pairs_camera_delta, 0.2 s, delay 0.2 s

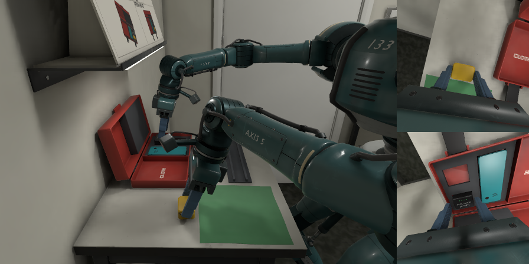R -115 -4 801, -20 89 42, -2 42 -91, 54. L -22 149 520, -33 86 38, -3 -41 91, 49. Base. Camera 378, -1 -91 -42

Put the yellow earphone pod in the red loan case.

R: position x=+63 y=-28 z=+11 rotation rx=-0.2 ry=+1.3 rz=-2.9 | L: position x=-4 y=-43 z=+11 rotation rx=+0.0 ry=+0.0 rz=+0.1 grip=-6 | base forward=+0 left=+0 turn_left=+0.0
